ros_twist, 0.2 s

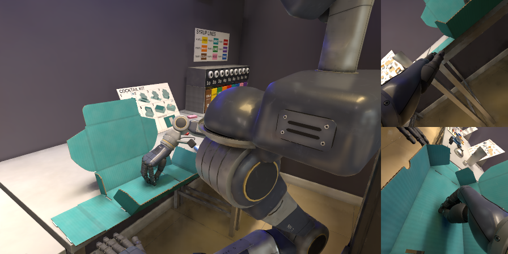R 532 49 896, 1 11 -99, 5 99 11, 0, tips 13 50 121, 21 47 124, 4 49 124, -13 51 122, -28 53 109. L 303 286 830, 45 1 -89, -89 -3 -45, 28, tips 55 -104 74, 27 -144 96, 4 -150 106, -18 -145 97, -40 -123 85. Base. Camera -110 499 1368, 68 -66 -31, -69 -72 4

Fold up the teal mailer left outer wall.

right_twist: {linear: {x: 0.000, y: -0.002, z: 0.000}, angular: {x: 0.00, y: 0.00, z: 0.00}}
right_gripper: {position: 0.000}
right_thumb: {thumb_x: 0.000, thumb_y: 0.000, thumb_z: 0.000}
right_index: {index_x: 0.000, index_y: 0.000, index_z: 0.000}
right_middle: {middle_x: 0.000, middle_y: 0.000, middle_z: 0.000}
right_ring: {ring_x: 0.000, ring_y: 0.000, ring_z: 0.000}
right_little: {little_x: 0.000, little_y: 0.000, little_z: 0.000}
left_twist: {linear: {x: 0.023, y: -0.071, z: -0.063}, angular: {x: 0.01, y: -0.01, z: 0.63}}
left_gripper: {position: 0.028}
left_thumb: {thumb_x: 0.000, thumb_y: 0.000, thumb_z: 0.000}
left_index: {index_x: 0.000, index_y: 0.000, index_z: 0.000}
left_middle: {middle_x: 0.000, middle_y: 0.000, middle_z: 0.000}
left_ring: {ring_x: 0.000, ring_y: 0.000, ring_z: 0.000}
left_little: {little_x: 0.000, little_y: 0.000, little_z: 0.000}
cmd_vel: {linear: {x: 0.000, y: 0.000}, angular: {z: 0.00}}
